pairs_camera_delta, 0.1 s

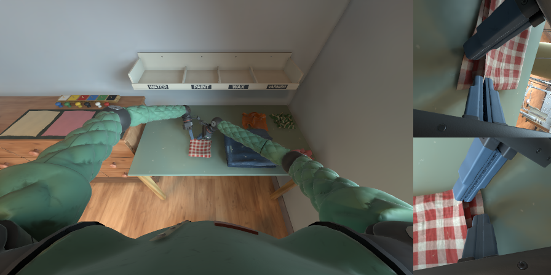R -62 2 1061, -64 46 61, 0 -80 60, 0. L -109 3 1043, 25 96 13, 0 13 -99, 2. Base. Head 0 52. Camera 1621, 0 -61 -79

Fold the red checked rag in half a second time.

R: position x=+0 y=+1 z=+1 rotation rx=+0.0 ry=+0.1 rz=+0.0 | L: position x=+1 y=-4 z=+3 rotation rx=+0.0 ry=+0.0 rz=+0.1 grip=-1 | base forward=+0 left=+0 turn_left=+0.0
